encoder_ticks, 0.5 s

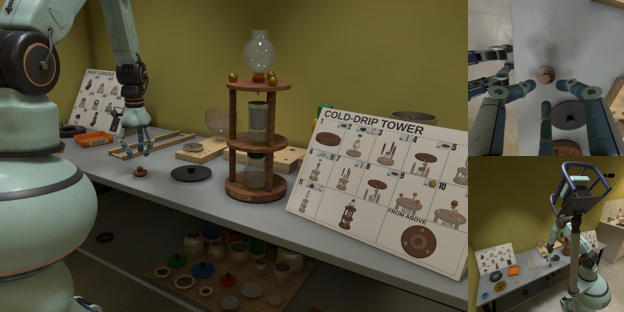R joints -18 35 119 -8 18 49, 380 129 87, 0 0 -100, 91 -41 0, 39, tips 0 -28 147, 24 14 147, -24 14 146. Torso joints 280. Base. Camera -401 -742 473, 79 51 -34, 54 -84 0
1849,2452,3405,1961,2255,2600,39,0,-28,147,24,14,147,-24,14,146,280,0,0,2048

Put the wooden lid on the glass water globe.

1851,2485,3400,1950,2227,2611,39,0,-27,147,24,14,146,-24,14,147,280,0,0,2048
